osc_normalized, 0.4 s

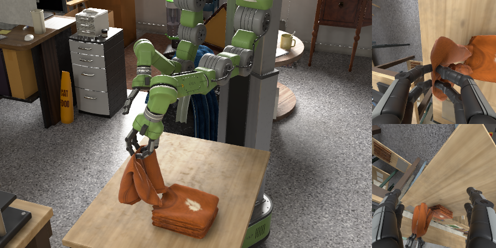R 466 10 160, 32 44 -84, -93 29 -21, 126, tips 18 -74 147, 18 74 147, -18 74 147, -18 -74 147. L 680 326 225, 21 -30 -93, -49 79 -37, 0, tips 18 8 145, 18 -8 145, -18 -8 146, -18 8 145. Base. Camera 1271 1375 1024, -52 -69 -50, -80 59 1

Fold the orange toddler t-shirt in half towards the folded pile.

[0.000, 0.000, 0.000, 0.000, 0.000, 0.000, -1.00, 0.000, 0.000, 0.000, 0.000, 0.000, 0.000, 0.000, 0.000, 0.000, 0.000, 0.000, 0.000, 0.066, -0.103, 0.016, 0.000, 0.000, 0.000, 1.00, 0.000, 0.000, 0.000, 0.000, 0.000, 0.000, 0.000, 0.000, 0.000, 0.000, 0.000, 0.000, 0.000, 0.000, 0.000]
